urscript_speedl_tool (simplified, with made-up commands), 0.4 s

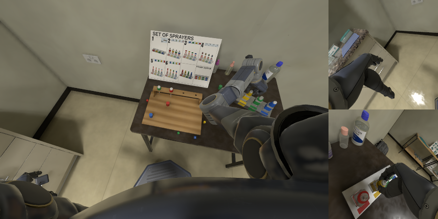R 511 644 463, 0 100 1, 99 0 -10, 15, tips 15 33 124, 24 61 125, 6 64 125, -10 41 58, -21 41 53. L -452 580 -13, 0 100 0, 79 0 -61, 96, tips 15 12 123, 21 -106 124, 4 -106 125, -13 -107 122, -28 -104 102. Base. Camera 744, 0 88 47, 100 0 0

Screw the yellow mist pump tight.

right: speedl(in_tool([0.002, 0.001, 0.002, 0.00, 0.00, 1.15]), a=5)
right: rq_move(255)
right: set_thumb([0.000, 0.000, 0.000])
right: set_index([-0.001, -0.002, -0.003])
right: set_middle([0.000, 0.000, 0.000])
right: set_ring([-0.002, 0.002, -0.004])
right: set_little([-0.001, 0.002, -0.005])
left: speedl(in_tool([0.001, 0.001, -0.001, 0.00, 0.00, 0.00]), a=5)
left: rq_move(0)
left: set_thumb([0.000, 0.000, 0.000])
left: set_index([0.000, 0.000, 0.000])
left: set_middle([0.000, 0.000, 0.000])
left: set_ring([0.000, 0.000, 0.000])
left: set_little([0.000, 0.000, 0.000])
set_base([0.000, 0.000, 0.000])
